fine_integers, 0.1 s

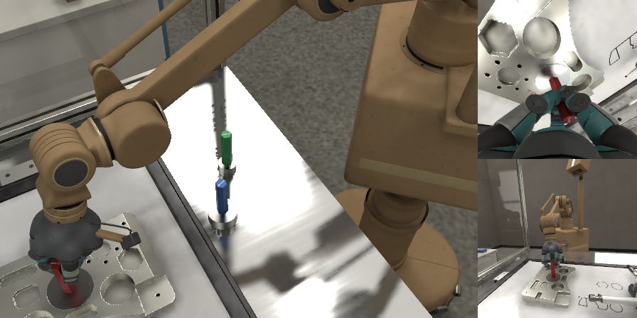R 558 624 105, 8 28 -96, 42 86 29, 7, tips 0 -5 116, 11 6 121, -21 12 118. Camera 192 922 850, 18 -60 -78, -96 -28 0
55801,62426,10462,6775,30118,4545,747,0,-504,11593,1101,636,12059,-2134,1232,11847

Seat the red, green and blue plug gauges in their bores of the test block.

55820,62458,10209,6755,30082,4553,0,0,-404,11593,901,636,11959,-1934,1132,11747
